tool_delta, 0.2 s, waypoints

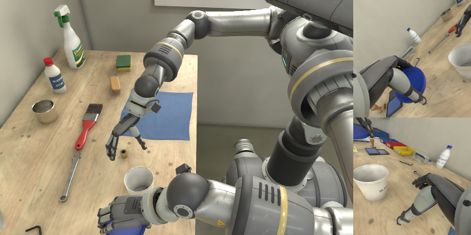R -138 632 490, 15 88 -45, -89 -7 -44, 81, tips 12 -11 103, 17 89 104, 3 90 106, -10 90 103, -24 88 86. L -100 552 246, -18 98 2, 98 18 -12, 78, tips 12 7 104, 17 -84 106, 3 -83 106, -11 -83 102, -24 -80 90. Camera 696, 1 70 71, 100 -1 0

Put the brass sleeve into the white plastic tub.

R491503494504483494500t500500500i500500500m500500500r500500500l500499501 L500500500500500500485t497464501i498512502m501516499r503511501l501502501
